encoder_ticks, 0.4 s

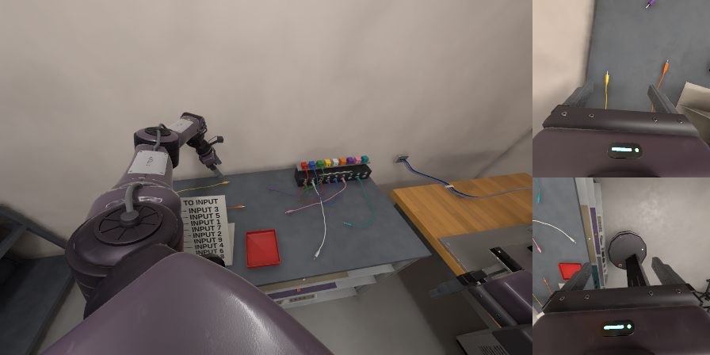R joints 147 46 -116 136 -74 39 -149, 329 -160 1236, 0 0 -100, -56 -83 0, 110. L joints 70 67 -93 27 -64 34 24, 451 675 975, 29 -18 -94, -53 -85 0, 100. Torso joints 871. Base. Head 42 45. Camera 117 56 1584, 52 47 -71, 67 -74 0
3724,2574,728,3601,1202,2487,349,110,2841,2809,992,2360,1319,2430,2326,100,871,0,0,2048,2527,2561

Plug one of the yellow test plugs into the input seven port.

3725,2572,733,3604,1204,2490,356,110,2839,2811,991,2358,1320,2434,2325,100,871,0,0,2048,2527,2561
